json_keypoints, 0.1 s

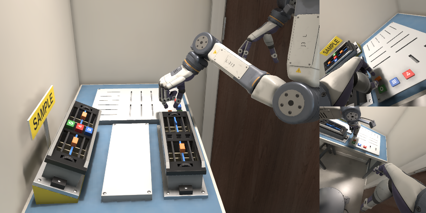R 332 44 138, -20 2 -98, 71 69 -13, 96, tips 15 -12 123, 21 106 124, 4 106 125, -13 107 122, -28 104 102. L 378 400 38, 0 0 -100, -50 -86 0, 6, tips 15 -31 124, 15 -62 126, 6 -43 75, -10 -40 66, -22 -39 60. Base. Camera -352 943 470, 74 -51 -44, -56 -83 1
{"right": {"points": [356.9, 41.0, 255.1, 291.0, 4.0, 145.3, 373.6, 83.9, 130.0], "thumb": [15.0, -12.0, 123.1], "index": [21.1, 105.7, 124.2], "middle": [4.0, 106.3, 125.3], "ring": [-12.5, 106.7, 121.6], "little": [-28.1, 104.4, 102.2]}, "left": {"points": [377.6, 400.3, 157.7, 370.9, 388.9, 37.7, 384.2, 411.8, 37.7], "thumb": [14.8, -31.2, 124.1], "index": [15.3, -61.9, 125.7], "middle": [6.3, -43.4, 74.7], "ring": [-9.9, -40.3, 66.3], "little": [-21.7, -39.3, 59.9]}, "base": [0.0, 0.0, 0.000]}

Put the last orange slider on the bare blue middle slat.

{"right": {"points": [356.9, 40.8, 255.3, 291.1, 3.8, 145.5, 373.7, 83.8, 130.3]}, "left": {"points": [377.6, 400.3, 147.7, 371.4, 388.4, 27.7, 383.6, 412.3, 27.7], "thumb": [14.4, -30.9, 124.6], "index": [15.1, -62.4, 125.8], "middle": [6.4, -43.5, 74.5], "ring": [-9.9, -40.3, 66.4], "little": [-21.5, -39.3, 60.0]}, "base": [0.1, 0.0, 0.000]}
